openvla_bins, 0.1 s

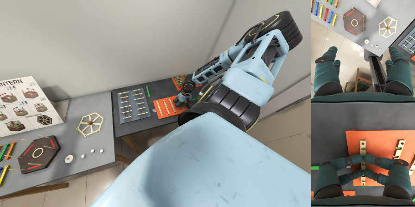R 183 9 739, 0 55 83, -96 23 -15, 0, tips 19 -8 108, 19 8 108, -19 8 109, -19 -8 108. L -521 72 250, 0 55 83, 69 -61 40, 112, tips 19 66 131, 19 -66 131, -19 -66 131, -19 66 131. Base. Head -47 57. Camera 1429, 0 -55 -84

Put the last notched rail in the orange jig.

129 127 127 128 128 128 0 128 127 129 128 130 130 128 130 130 128 127 129 128 128 128 128 128 128 255 128 128 128 128 128 128 128 128 128 128 128 128 128 128 128 128 128
